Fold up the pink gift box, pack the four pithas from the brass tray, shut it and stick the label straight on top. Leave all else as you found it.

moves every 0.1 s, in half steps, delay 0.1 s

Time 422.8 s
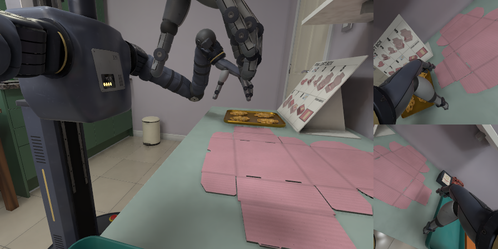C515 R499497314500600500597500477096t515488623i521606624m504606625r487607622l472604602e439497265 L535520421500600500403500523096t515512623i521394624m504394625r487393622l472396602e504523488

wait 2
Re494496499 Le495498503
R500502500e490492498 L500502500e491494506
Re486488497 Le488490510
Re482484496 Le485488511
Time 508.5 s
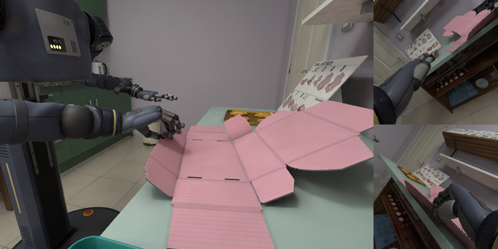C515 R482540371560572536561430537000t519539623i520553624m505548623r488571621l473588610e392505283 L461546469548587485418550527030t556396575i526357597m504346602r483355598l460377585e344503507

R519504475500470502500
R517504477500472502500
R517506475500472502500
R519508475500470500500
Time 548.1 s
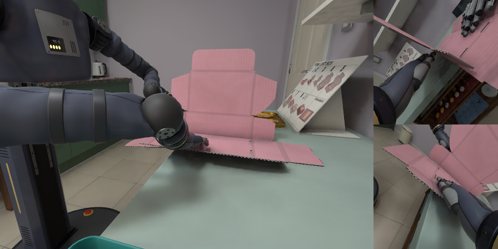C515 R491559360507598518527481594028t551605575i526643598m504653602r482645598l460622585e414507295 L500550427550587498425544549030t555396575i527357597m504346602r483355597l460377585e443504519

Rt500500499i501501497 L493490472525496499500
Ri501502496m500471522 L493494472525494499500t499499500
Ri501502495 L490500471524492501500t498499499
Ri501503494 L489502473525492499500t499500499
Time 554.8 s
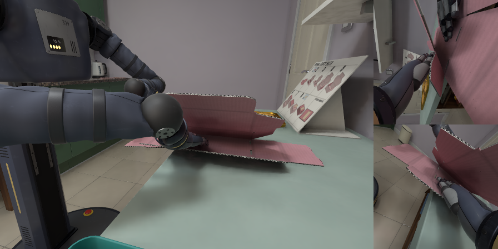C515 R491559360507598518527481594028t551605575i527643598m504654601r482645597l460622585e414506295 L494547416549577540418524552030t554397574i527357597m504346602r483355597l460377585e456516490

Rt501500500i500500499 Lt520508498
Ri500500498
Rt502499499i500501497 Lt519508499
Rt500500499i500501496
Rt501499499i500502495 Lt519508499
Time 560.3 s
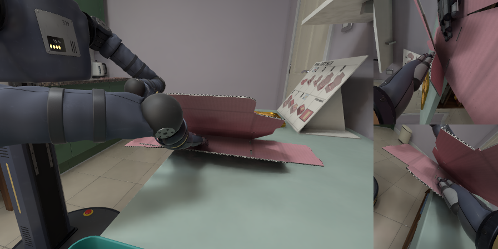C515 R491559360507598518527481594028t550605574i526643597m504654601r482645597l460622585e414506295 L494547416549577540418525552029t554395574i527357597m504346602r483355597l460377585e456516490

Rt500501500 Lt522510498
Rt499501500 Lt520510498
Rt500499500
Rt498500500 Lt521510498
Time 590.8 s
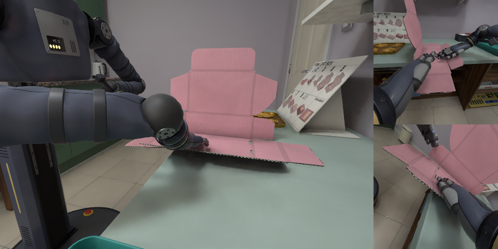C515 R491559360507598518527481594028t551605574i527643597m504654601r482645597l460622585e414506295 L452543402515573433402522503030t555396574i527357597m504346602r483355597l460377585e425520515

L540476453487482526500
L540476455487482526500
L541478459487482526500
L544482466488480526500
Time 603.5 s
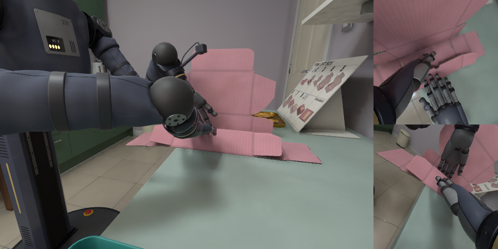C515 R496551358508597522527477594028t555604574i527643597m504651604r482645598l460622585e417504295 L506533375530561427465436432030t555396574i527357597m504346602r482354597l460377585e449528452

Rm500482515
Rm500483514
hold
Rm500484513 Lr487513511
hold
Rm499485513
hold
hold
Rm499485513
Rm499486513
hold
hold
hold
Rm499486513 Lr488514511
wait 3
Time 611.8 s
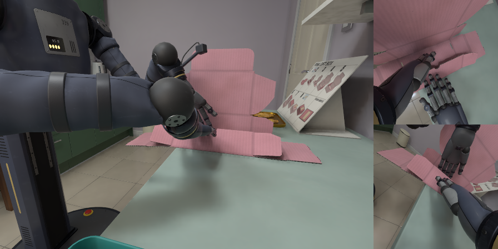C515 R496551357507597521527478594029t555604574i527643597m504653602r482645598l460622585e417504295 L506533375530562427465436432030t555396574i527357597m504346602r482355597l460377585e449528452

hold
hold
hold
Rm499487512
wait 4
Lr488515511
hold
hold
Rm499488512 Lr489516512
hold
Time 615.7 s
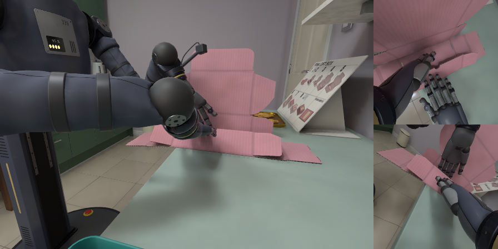C515 R496551357507597521527478594029t555604574i527643597m504653602r482645598l460622585e417504295 L506533375530562427465436431030t555396574i527357597m504346602r482355598l460377585e449528452

R502488498
R500486492 Lr488513511
R497488483m501494505
R499488477m501498502
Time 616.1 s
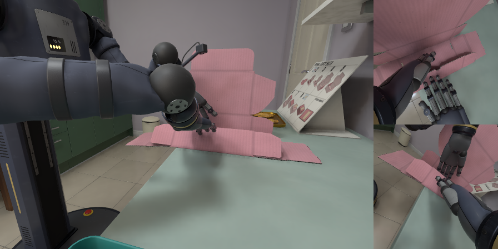C515 R495547356506598518527481594025t555604574i527643597m503644611r482645598l460622585e417501293 L506533375530562427465436431030t555396574i527357597m504346602r482356598l460377585e449528452

R499490475m501500500
R497492475m501501499
R497496473m500503497 Lr489513511
R497498473m501504496
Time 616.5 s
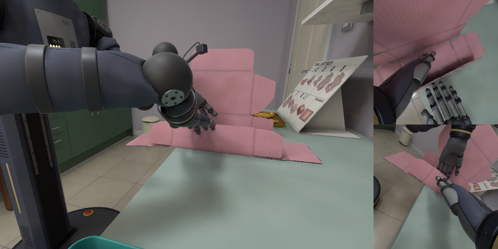C515 R493544351505598517527482595024t555604574i527643597m504644612r482645598l460622585e415499291 L506533375530562427465436431030t555396574i527357597m504346602r482355598l460377585e449528452

R500502480m500504496
R500504488m500504496
R500504488m500502498
R499504484m500503497
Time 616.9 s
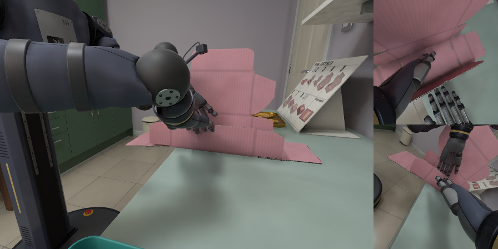C515 R492544347505598517527483595026t555604574i527643597m505648607r482645598l460622585e414498289 L506533375530562427465436431030t555396574i527357597m504346602r482355598l460377585e449528452

R500506482m500505495
R502506482
R501508484
R499508484
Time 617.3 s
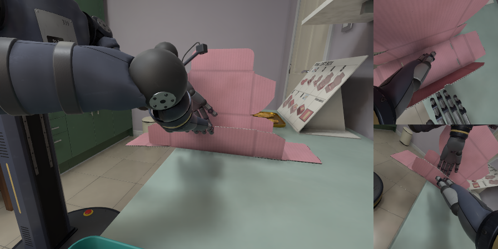C515 R492545344505598517527483595029t555604574i527643597m505653602r482645598l460622585e412498288 L506533375530562427465436431030t555396574i527357597m504346602r482355598l460377585e449528452

R499508484 Lr489512510
R499510484
R501510486
R500510490
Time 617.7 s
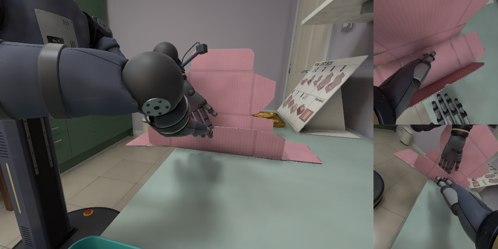C515 R491546340505598517527483595029t555604574i527643597m505653602r482645598l460622585e410498287 L506533375530562427465436431030t555396574i527357597m504346602r482355598l460377585e449528452

R502508492
R503508495
hold
R504504499
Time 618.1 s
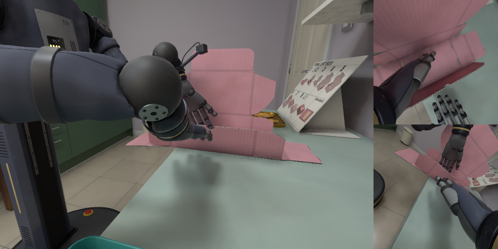C515 R490547339505598517527483595029t555604574i527643597m505653602r482645598l460622585e410498287 L506533375530562427465436431030t555396574i527357597m504346602r482355598l460377585e449528452

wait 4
R507504497
hold
hold
R504504499
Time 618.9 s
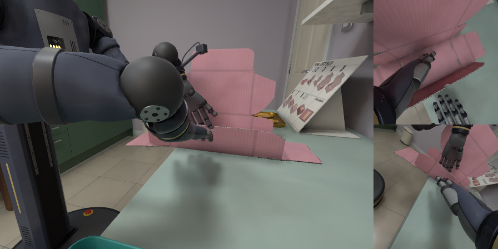C515 R491547339505599517527483595029t555604574i527643597m505653602r482645598l460622585e410498287 L506533375530562427465436431030t555396574i527357597m504346602r482355598l460377585e449528452

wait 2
R496502501499498496500 Lr490512510
R487498503496498489500
R479496504494496480500
R473494505493494476500
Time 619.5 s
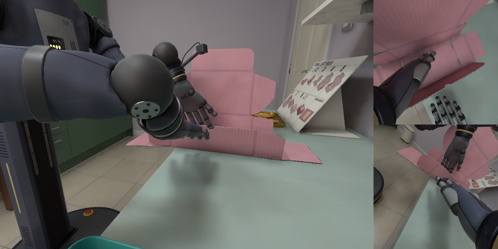C515 R489546339511598514525483595029t555604574i527643597m505653602r482645598l460622585e408498286 L506533375530562427465436431030t555396574i527357597m504346602r482355598l460377585e449528452

R468494506491494474500
R468492506491494474500
R468492508491494474500 Lr490512510
R468494508492494472500
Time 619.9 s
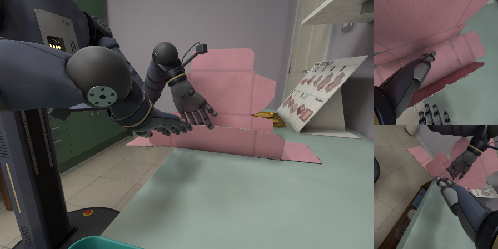C515 R482544341530595508517486598029t555604574i527643597m505653602r482645598l460622585e397496280 L506533375530562427465436431030t555396574i527357597m504346602r482355597l460377585e449528452

R466494507492494472500
R466494505491494474500
R468494506491494474500
R470494506491494474500
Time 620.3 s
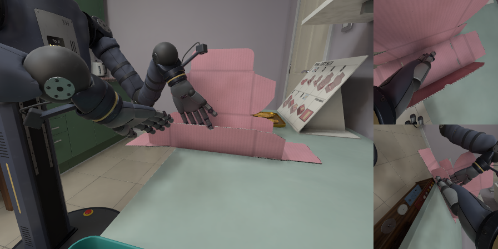C515 R474542342549587503510491599029t555604574i527643597m505653602r482645598l460622585e386493276 L506533375530562427465436431030t555396574i527357597m504346602r482355597l460377585e449528452

R470494506491494474500
R471496504491494474500
R473496505491494476500
R477496503492494478500
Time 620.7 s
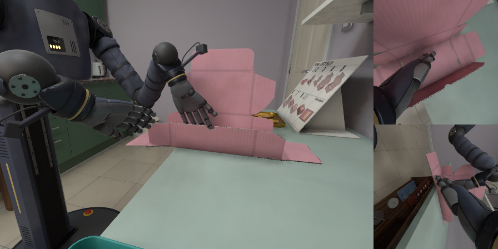C515 R468540344566575500505496600029t555604574i527643597m505653602r482645598l460622585e377488274 L506533375530562427465436431030t555396574i527357597m504346602r482355597l460377585e449528452

R483498503495496483500
R489498502496498489500
hold
R502502500
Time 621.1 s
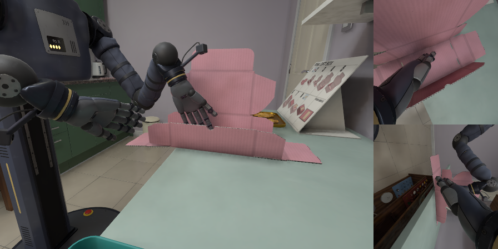C515 R464538345574567498502500600029t555604574i527643597m505653602r482645598l460622585e371485273 L506533375530562427465436431030t555396574i527357597m504346602r482355597l460377585e449528452

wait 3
Rt509494504i499496505m500498502
Rt523470519i497489512m500489510r501496505l500499501
Rt516440537i495474522m499473519r503485514l503495506
Rt485416545i495472520m499466517r504478517l507489512
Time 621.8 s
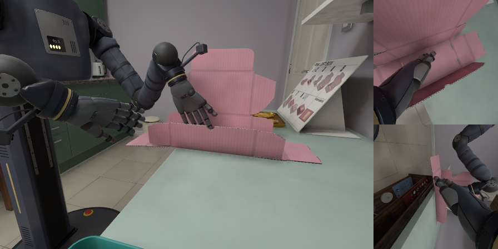C515 R464538345574567498502500600033t565597579i526640602m505650605r482644599l460622585e371485273 L506533375530562427465436431030t555396574i527357597m504346602r482355597l460377585e449528452

Rt446413532i497474515m500471512r504474517l510486514
Rt445439514m500481506r502478511l509486512
Rt467468500m500488503r501485506l505493506 Lr490511511
Rt489487497r501491502l502496503
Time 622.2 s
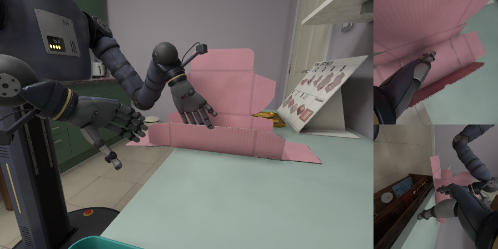C515 R464538345574567498502500600095t531500626i521608623m504613624r487615619l470608599e371485273 L506533375530562427465436431030t555396574i527357597m504346602r482355597l460377585e449528452

Rt494495499
Rr500499500 Lr490512510
Rt496500500
R502506509t498509502i500487502m500492500r500491500l500494503
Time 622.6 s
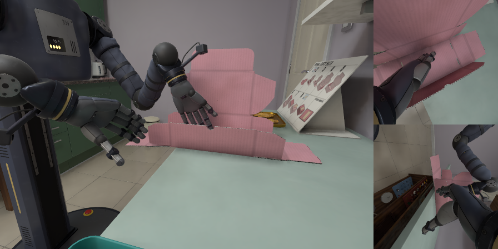C515 R464538345574567498502500600096t517487623i521606624m504606626r488606621l472604602e371485273 L506533375530561427465436432030t555396574i527357597m504346602r482355598l460377585e449528452

R503512527t499516502i500483502m500488500r500487500l500491505
R502514539m500489500r500488500 Lr489511509
R501514543i500491500m500489500r500488500l500494503
R501514543i500497500m500490500r500494500l501491503
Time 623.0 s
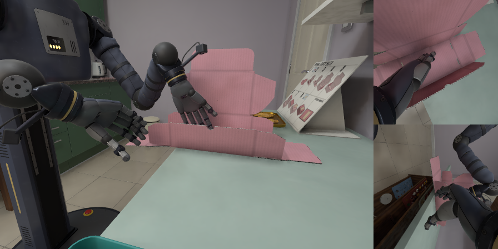C515 R464540350574567499502500600077t515501626i521591626m504596626r488595621l472597606e373490274 L506533375530562427465436431030t555396574i527357597m504346602r482355598l460377585e449528452

R499516543t500502498i500497500m500495500r500495500l501497501
R499516543t500495499i500501499m500500499r500497500l500496501
R501516543t500507500i500495499m500498499
R504512540t500502500i500499500m500498500e516540524
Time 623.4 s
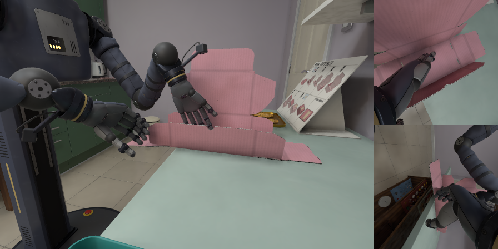C515 R463543360574567498502500600068t515504625i521587626m504588625r488587621l473590609e375501279 L506533375530562427465436431030t555396574i527357597m504346602r482355597l460377585e449528452

R507508534l500499500
R512502529t500506500i500497500m500498500
R513500527t501518498i500490499m500495499
R513500527t501525497i500486499m500493499
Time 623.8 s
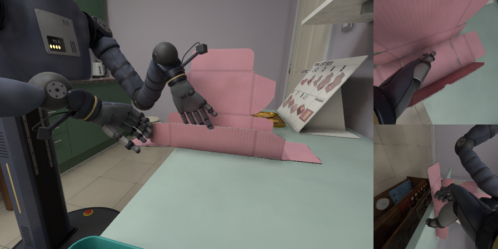C515 R464544368574567498502500600062t515508625i521585626m504586625r488586621l472588609e379509284 L506533375530562427465436431030t555396574i527357597m504346602r482355597l460377585e449528452

R515500528t500495499i500504500m500501500
R517500528t499486501m500504501r499501500
R519500526r499502500
R521500525i500504500e527516518
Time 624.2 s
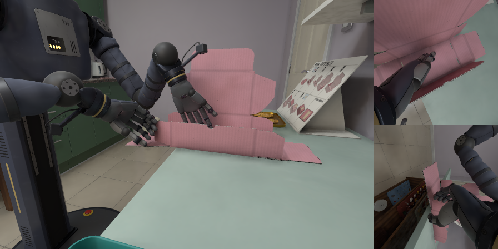C515 R466544374574567498502500600053t515515624i521582625m504584625r488585621l472588609e383515289 L506533375530562427465436431030t555396574i527357597m504346602r482355597l460377585e449528452

R527500520
R530500514
R530502512r500502500
R533502509
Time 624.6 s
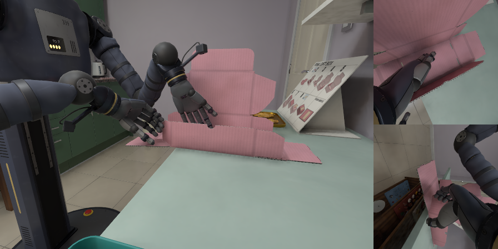C515 R471543378574567498502500600062t515509624i521585625m504585625r487586621l472588609e389519293 L506533375530562427465436432030t555396574i527357597m504346602r482355597l460377585e449528452

R534500505
R535500501
R535502497
R534502493r499501501
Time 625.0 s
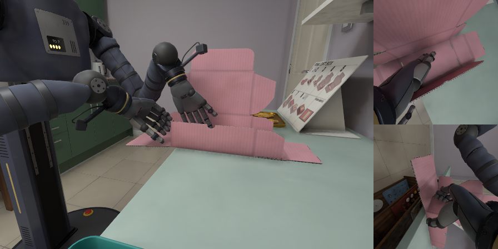C515 R477543380574567499502500600062t515508624i521586625m504585625r488586621l472588609e394520296 L506533375530562427465436432030t555396574i527357597m504346602r482355597l460377585e449528452

R533502488e520488494
R526500491
R515502495500500500500
Rr500499500
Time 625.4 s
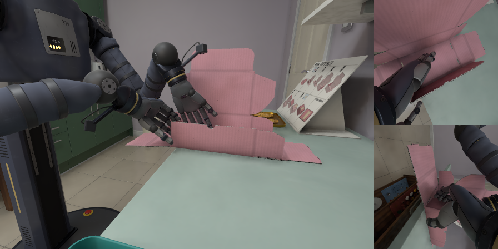C515 R483543378574567499502500600062t515508624i521586625m504585625r487588622l472588609e398518295 L506533375530562427465436431030t555396574i527357597m504346602r482355597l460377585e449528452

hold
Rr500498499
R507502497t500508500i500491500m500492500r500501499l500491500
R511502496t500512500i500488500m500488500l500487500
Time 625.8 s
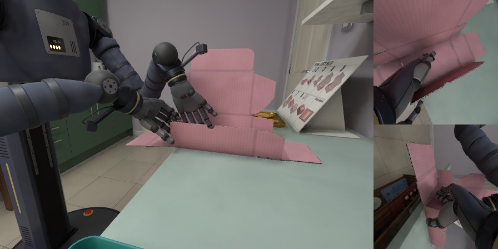C515 R484543378574567499502500600062t515508624i521586625m504585625r487587622l472588609e398518296 L506533375530562427465436432030t555396574i527357597m504346602r482355597l460377585e449528452

R519500498t500511500i500488500m500488500l500488500
R525500499t500503500i500498500m500499500r500499500l500499500
R527500499t501506499i500497500m500499500l501499500
R527498499t501506499i500497500m500499500l500499500
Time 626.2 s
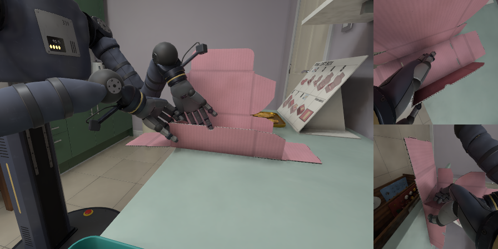C515 R486542378574567499502500600039t515519625i521574625m504574625r487588621l472576609e400517296 L506533375530562427465436432030t555396574i527357597m504346602r482355597l460377585e449528452

R523500499m500497499r500498500l500499500
R516500499t500505499i500496499m500496499l500499500
R513500499t499506499i500497499m500496499l500499500
Rt499507499i500497499r500498500
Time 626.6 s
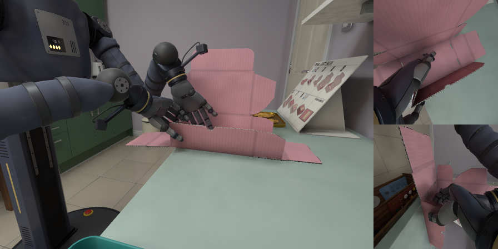C515 R490542378574567499501500600034t516523624i521570625m504574625r488586621l472576609e403517297 L506533375530562427465436432030t555396574i527357597m504346602r482355597l460377585e449528452

Rt499507499i500497500m500497500 Lr490511510
Rt498507499i500497500m500496500r499497500l500499500
Rt498508498i500496499m500495499
R508500502t498506499i500497500 Lr490511509
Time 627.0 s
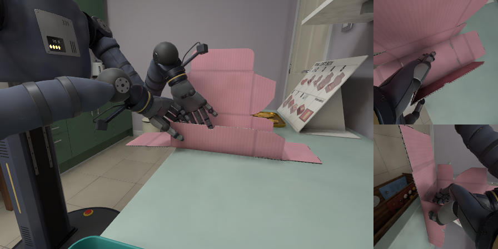C515 R490542377575567499501501600026t517528623i521567625m504571625r488585621l472575609e403517297 L506533375529562427465436432030t555396574i527357597m504346602r482355598l460377585e449528452

Rt498502500i500499501m500497500
Rt498499501i500501501
Rt498497500i500503500m500500501 Lr491511509
Rt499499500i500501500m500499500
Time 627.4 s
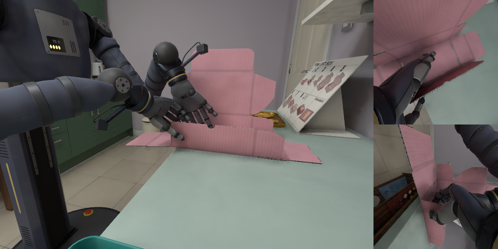C515 R490542377575567499501501600023t516528624i521565625m504568625r488583621l472574609e403517297 L506533375529562427465436432030t555396574i527357597m504346602r482355597l460377585e449528452

hold
Lr491511510
Lr491512510
Rt500500501 Lr491511510
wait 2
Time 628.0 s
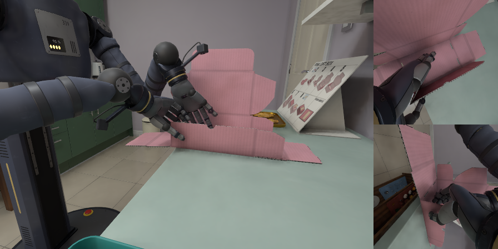C515 R490542378575567499501501600026t515526624i521566625m504568625r488583621l472574609e403517297 L506533375529562427465436432030t555396574i527357597m504346602r482356598l460377585e449528452

Ri500501500 Lr491510509
hold
hold
hold
hold
hold
hold
hold
hold
Lr492510509
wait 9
Lr492509509
hold
hold
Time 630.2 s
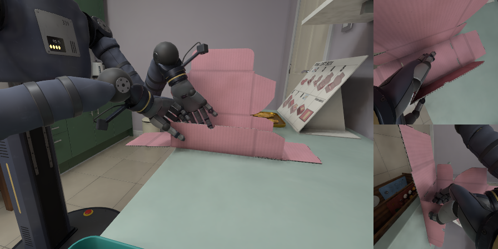C515 R490541378575567499501501600027t515526625i521567625m504568625r488583621l472574609e403517297 L506533375529562427465436432030t555396574i527357597m504346602r482355598l460377585e449528452

Lr492509508
Lr492508507
hold
hold
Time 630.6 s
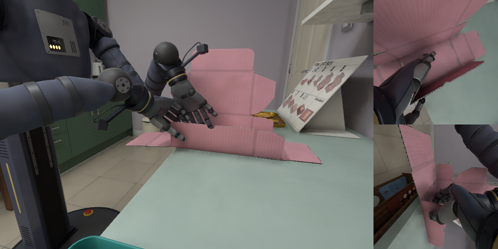C515 R490541378575567499501501600027t515526625i521567625m504568625r488582621l472574609e403517297 L506533375529562427465435432030t555396574i527357597m504346602r482355597l460377585e449528452

Lr492509507
hold
Lr492510508
Lr492510509
Lr492509508
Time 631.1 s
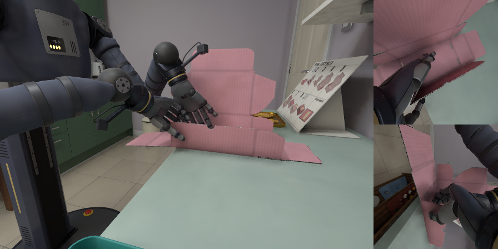C515 R491541378575567499501501600027t515526625i521567625m504568625r488583621l472574609e403517297 L506533375529562427465435432030t555396574i527357597m504346602r482355597l460377585e449528452

hold
hold
Lr492508508
hold
Lr492509509
Lr492510510
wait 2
Lr492509508
hold
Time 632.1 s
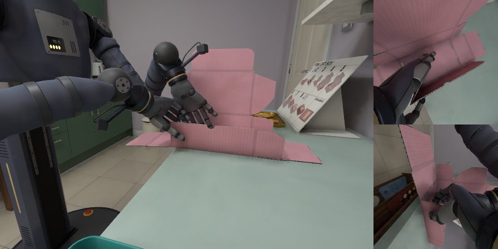C515 R491541378575567499501501600027t515526625i521567625m504568625r488583621l472574609e403517297 L506533375529562427465435432030t555396574i527357597m504346602r482355598l460377585e449528452

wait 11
R498502502
R487500501r499500500
R475500501t500499500i500501500m500501500r500501500l500501500
R467500499t500498500i500502500m500502500r501503500l500502500e478498487 Lr492510508
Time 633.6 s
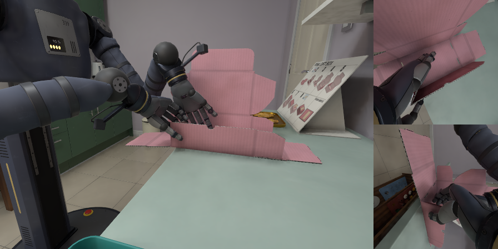C515 R488541378575567499501500600027t515525625i521567625m504568625r487582621l472574609e402517297 L506533375529562427466435432030t555396574i527357597m504346602r483355597l460377585e449528452

R464498499t500496500i500504500m500504500r501504500l500504500
R465492499t500495500i500505500m500504500r500505500l500505500
R469486500502500502500t500489500i500511500m500510500r500510500l500511500 Lr491510509
R474482499501502504500t500486500i500515501m500514500r500512500l501511500 Lr490509508
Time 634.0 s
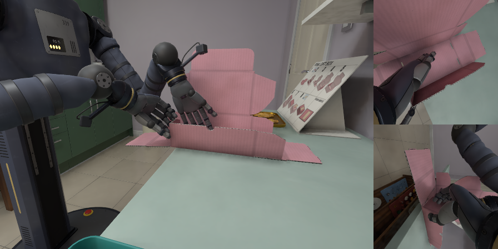C515 R480539378574567499502500600036t515521625i521572625m504573625r488587621l472579609e397517295 L506533375530561427466436432030t555396574i527357597m504346602r483355597l460377585e449528451

R485474495500504510500i500512500r500509500l501506500
R491468492501506516500r499502500l500501500
R496462491500506518500r499497500e528478492
R496462489500506518500r500494500 Lr490509509
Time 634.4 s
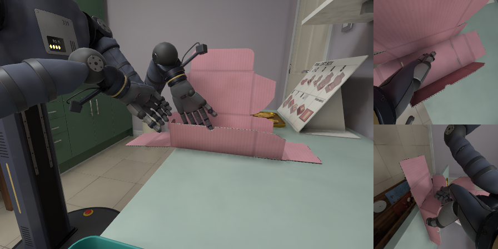C515 R475533377568573497505500600062t515508625i521585625m504586625r488597621l473587609e397516293 L506533375530561427466436432030t555396574i527357597m504346602r483355596l460377585e449528452

R500466490500506518500r500493500
R502472490501506516500r500493500 Lr489509509
R504480493501504513500r500494500 Lr489511510
R503486496500502508500
